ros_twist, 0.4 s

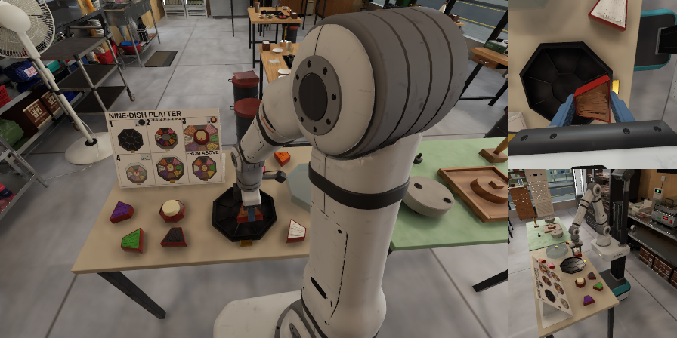R 401 95 912, 0 -1 -100, -100 0 0, 55. Base. Camera 4 139 1486, 70 -10 -70, -14 -99 0

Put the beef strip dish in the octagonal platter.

twist: {linear: {x: -0.018, y: 0.029, z: -0.085}, angular: {x: -0.01, y: 0.00, z: -0.08}}
gripper: {position: 0.045}
cmd_vel: {linear: {x: 0.000, y: 0.000}, angular: {z: 0.000}}
